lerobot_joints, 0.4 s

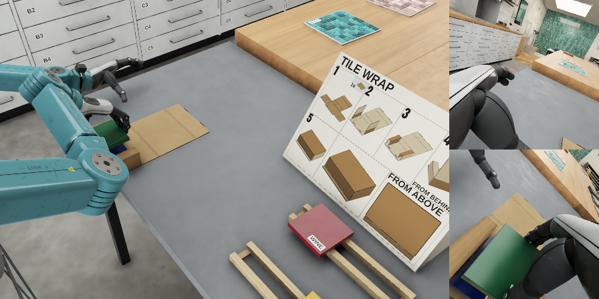R joints 59 4 -75 94 16 -101 84, 471 31 77, 0 0 -100, 98 -18 0, 95, tips 15 -9 124, 21 101 126, 4 101 125. L joints 50 31 -65 67 152 17 -22, 685 165 69, 55 -72 -43, -82 -56 -10, 96, tips 15 36 107, 21 -130 107, 4 -130 108. Torso joints 353. Base. Camera 83 -748 775, 54 50 -68, 68 -73 0
{"right_j1.pos": 59.3, "right_j2.pos": 4.0, "right_j3.pos": -75.2, "right_j4.pos": 94.3, "right_j5.pos": 16.5, "right_j6.pos": -101.1, "right_j7.pos": 84.0, "right_grip.pos": 99, "right_thumb_x.pos": 15.1, "right_thumb_y.pos": -9.0, "right_thumb_z.pos": 124.0, "right_index_x.pos": 20.9, "right_index_y.pos": 101.1, "right_index_z.pos": 125.6, "right_middle_x.pos": 3.9, "right_middle_y.pos": 101.0, "right_middle_z.pos": 125.3, "left_j1.pos": 50.4, "left_j2.pos": 31.1, "left_j3.pos": -65.0, "left_j4.pos": 67.2, "left_j5.pos": 151.9, "left_j6.pos": 17.4, "left_j7.pos": -22.0, "left_grip.pos": 100, "left_thumb_x.pos": 14.7, "left_thumb_y.pos": 36.0, "left_thumb_z.pos": 106.6, "left_index_x.pos": 21.1, "left_index_y.pos": -129.9, "left_index_z.pos": 106.8, "left_middle_x.pos": 4.3, "left_middle_y.pos": -130.5, "left_middle_z.pos": 108.1, "t1.pos": 352.6, "forward.pos": 0.0, "left.pos": 0.0, "turn_left.pos": 0.0}

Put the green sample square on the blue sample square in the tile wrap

{"right_j1.pos": 58.4, "right_j2.pos": 4.1, "right_j3.pos": -75.6, "right_j4.pos": 93.4, "right_j5.pos": 15.6, "right_j6.pos": -99.4, "right_j7.pos": 84.3, "right_grip.pos": 84, "right_thumb_x.pos": 17.2, "right_thumb_y.pos": 34.7, "right_thumb_z.pos": 125.9, "right_index_x.pos": 20.0, "right_index_y.pos": 73.9, "right_index_z.pos": 128.6, "right_middle_x.pos": 4.3, "right_middle_y.pos": 86.3, "right_middle_z.pos": 125.5, "left_j1.pos": 50.3, "left_j2.pos": 31.0, "left_j3.pos": -64.9, "left_j4.pos": 67.2, "left_j5.pos": 151.7, "left_j6.pos": 17.3, "left_j7.pos": -21.9, "left_grip.pos": 100, "left_thumb_x.pos": 14.6, "left_thumb_y.pos": 36.0, "left_thumb_z.pos": 106.7, "left_index_x.pos": 21.0, "left_index_y.pos": -130.1, "left_index_z.pos": 107.7, "left_middle_x.pos": 4.3, "left_middle_y.pos": -130.5, "left_middle_z.pos": 108.0, "t1.pos": 352.7, "forward.pos": 0.1, "left.pos": -0.2, "turn_left.pos": 0.0}
